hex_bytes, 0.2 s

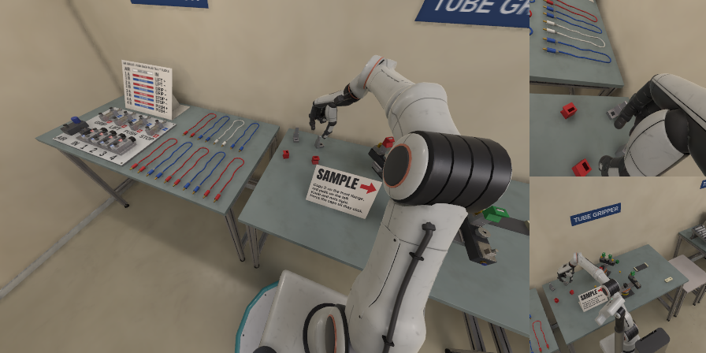R 240 456 664, -1 100 -2, -50 2 87, 31, tips 21 30 177, 22 103 178, 9 62 106, -14 57 93, -30 55 84. Base. Camera 643, 0 76 65, 100 0 0

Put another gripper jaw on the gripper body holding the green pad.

5D59168EB7F97FE97CC5E800800800800800800800800800800800800800800800800800800
